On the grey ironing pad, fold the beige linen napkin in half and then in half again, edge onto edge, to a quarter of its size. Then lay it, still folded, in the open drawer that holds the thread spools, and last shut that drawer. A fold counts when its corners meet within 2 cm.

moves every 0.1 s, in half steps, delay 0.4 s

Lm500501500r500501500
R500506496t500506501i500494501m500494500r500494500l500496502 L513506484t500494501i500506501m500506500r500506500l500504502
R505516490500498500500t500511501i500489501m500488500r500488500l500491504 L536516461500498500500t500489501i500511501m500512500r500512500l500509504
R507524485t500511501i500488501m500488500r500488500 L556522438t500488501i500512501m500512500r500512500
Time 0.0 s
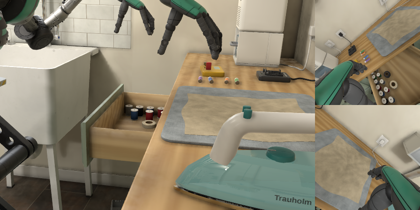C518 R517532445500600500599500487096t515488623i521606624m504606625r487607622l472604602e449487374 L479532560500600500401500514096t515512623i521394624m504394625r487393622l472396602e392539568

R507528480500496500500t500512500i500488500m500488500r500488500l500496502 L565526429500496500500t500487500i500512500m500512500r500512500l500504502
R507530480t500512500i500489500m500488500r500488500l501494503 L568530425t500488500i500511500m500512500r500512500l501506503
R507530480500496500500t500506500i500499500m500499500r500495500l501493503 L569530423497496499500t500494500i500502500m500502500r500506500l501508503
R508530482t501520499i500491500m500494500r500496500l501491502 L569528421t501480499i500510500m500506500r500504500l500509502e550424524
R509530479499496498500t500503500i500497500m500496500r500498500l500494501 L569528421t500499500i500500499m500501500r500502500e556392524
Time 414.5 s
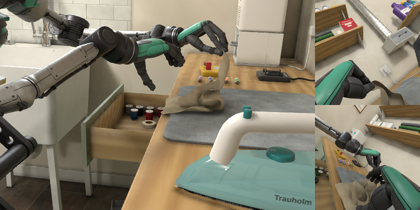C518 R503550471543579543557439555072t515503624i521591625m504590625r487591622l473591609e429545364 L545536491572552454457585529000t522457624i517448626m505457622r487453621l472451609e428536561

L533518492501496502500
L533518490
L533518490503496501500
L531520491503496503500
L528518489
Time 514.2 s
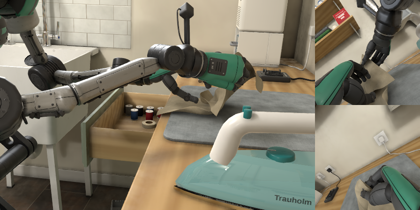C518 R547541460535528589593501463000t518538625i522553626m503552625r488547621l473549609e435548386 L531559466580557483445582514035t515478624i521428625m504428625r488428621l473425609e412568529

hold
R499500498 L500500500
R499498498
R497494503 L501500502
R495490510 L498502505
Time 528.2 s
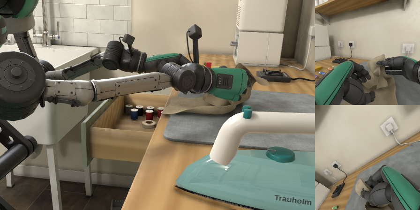C518 R552550474529521593595501470000t518538625i522553626m503552625r488547622l473549609e441541394 L525559480568563463429545446031t515476624i521431625m504430625r488430621l473428609e405570526

L524502485
L514500491
hold
hold
hold
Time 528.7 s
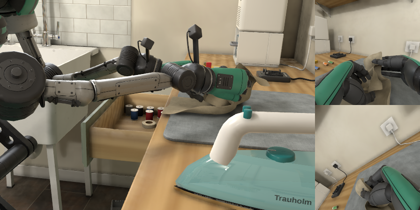C518 R552550473529521593595501470000t518538625i522553626m503552625r488547622l473549609e441541394 L535562475568563462430540441031t515476624i521431625m504430625r488430621l473428609e413570518

Lt500495500i500505500m500505500r500505500l500505500
L500500500
Li500506500m500505500r500505500l500505500
Lt500496500i500506500m500505500r500505500l500505500
Lt500496500i500506500m500505500r500505500l500505500
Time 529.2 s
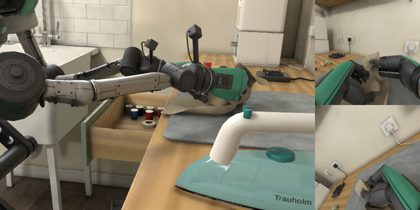C518 R552550474529521593595501470000t518538625i522553626m503552625r488547622l473549609e441541394 L537562473568563462430540441031t515476624i521431625m504430625r488430621l473428609e415570516

Li500506500m500505500r500505500l500505500
Lt500496500i500506500m500505500r500505500l500504500
Lt500496500i500506500m500505500r500505500l500505500
Lt500496500i500506499m500505500r500505500l500505500
Lt500496500i500507499m500505500r500505500l500505500
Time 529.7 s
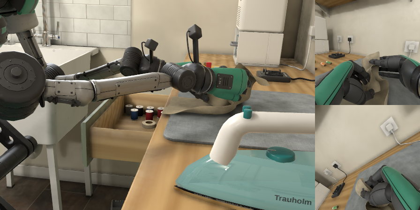C518 R552550474529521593595501470000t518538625i522553626m503552625r488547622l473549609e441541394 L537562473568563462430540441017t515470624i521439626m504437625r488437622l473435609e415570516

Lt500496500m500505500r500505500l500505500
Lt500496500i500504499m500505500r500505500l500505500
Lt500494500m500505500r500505500l500505500
Lt500493500m500504500r500504500l500504500
Lt500492500
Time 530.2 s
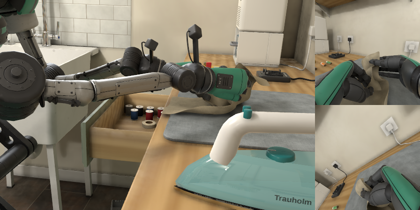C518 R552550473529521593595501470000t518538625i522553626m503552625r488547622l473549609e441541394 L537562473568563462430540441001t515464624i521449625m504446625r488446622l473444609e415570516

Lt501492497i499505498m500503498
Lt502484494i499510497m501506497
Lt503475490i498515494m501508496
L498500501t503473490i498515494
L498502501
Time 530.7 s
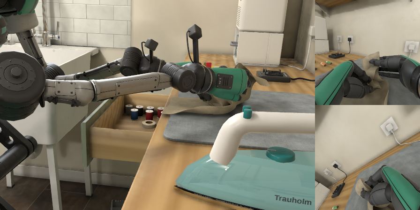C518 R552550474529521593595501470000t518538625i522553626m503552625r488547622l473549609e441541394 L537562473568563462430540441000t515462626i522449626m504451627r488452622l472451609e415570516

L500502500
hold
L499500498
hold
L500502500
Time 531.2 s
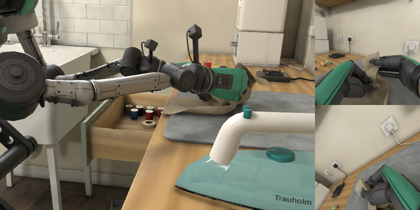C518 R552550474529521593595501470000t518538625i522553626m503552625r488547622l473549609e441541394 L537562473568563462430540441000t515460626i522450626m504452626r488453622l472451609e415570516

L500502500
hold
hold
hold
hold
hold
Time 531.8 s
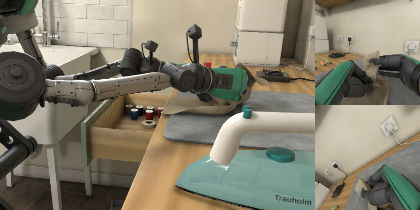C518 R552550473529521593595501470000t518538625i522553626m503552625r488547622l473549609e441541394 L537563473568563462430540441000t515460626i523450626m504452626r488453622l472451609e415570516

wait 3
L496492506506510493500
L492486514511518489500
L491482521515522488500
L491484521515522488500
L490482519514524486500
L492482518514524486500
L492482518515524488500
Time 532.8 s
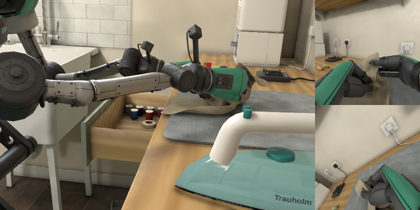C518 R552550473529521593595501470000t518538625i522553626m503552625r488547622l473549609e441541394 L536561475567562460427546449000t515460626i523450626m504452626r488453622l472451609e414569521

L491484516513520489500
L493490509508514493500
hold
hold
hold
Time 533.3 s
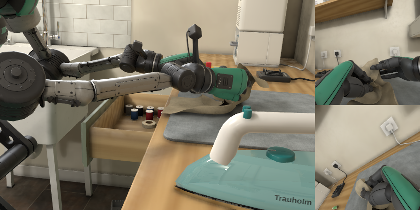C518 R552550474529521593595501470000t518538625i522553626m503552625r488547622l473549609e441541394 L534557480565561455425560472000t515460626i523450626m504452626r488453622l472451609e413563538

hold
hold
hold
hold
hold
hold
